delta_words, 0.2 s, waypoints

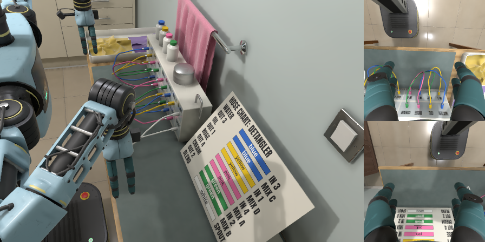R -96 568 403, 0 100 0, -34 0 94, 112, tips 19 -66 131, 19 66 131, -19 66 131, -19 -66 131. L -308 569 988, 0 100 0, -34 0 94, 112, tips 19 66 131, 19 -66 131, -19 -66 131, -19 66 131. Base. Camera 1590, 7 69 72, 99 -10 0

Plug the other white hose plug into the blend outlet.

done
